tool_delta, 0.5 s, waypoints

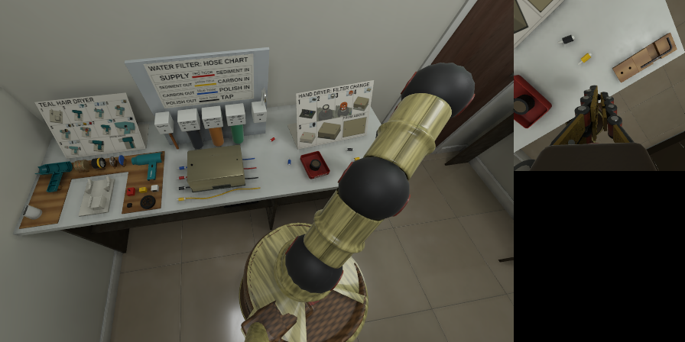R 543 844 590, 1 100 0, 93 -1 -36, 4. Head -32 59. Camera 994, 0 86 51, 100 0 0

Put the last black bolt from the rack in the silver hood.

R447366492501500402496 E502500
